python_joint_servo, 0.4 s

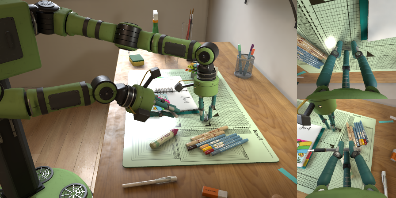R joints 67 -15 -76 52 -127 29 -28, 581 306 115, 45 77 -46, 83 -17 52, 15. L joints 74 36 -58 23 65 -83 47, 594 478 23, 6 0 -100, -90 44 -5, 25. Torso joints 630. Camera 998 -246 544, -60 63 -49, 73 68 -1
right.servo_j([1.163, -0.262, -1.325, 0.905, -2.222, 0.503, -0.491])
right.gripper.move(0.015)
left.servo_j([1.292, 0.636, -1.008, 0.393, 1.140, -1.449, 0.827])
left.gripper.move(0.025)
torso.move(0.630)

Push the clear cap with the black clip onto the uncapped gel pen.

right.servo_j([1.163, -0.263, -1.325, 0.902, -2.219, 0.502, -0.494])
right.gripper.move(0.000)
left.servo_j([1.268, 0.851, -1.033, 0.824, 1.252, -1.576, 0.667])
left.gripper.move(0.001)
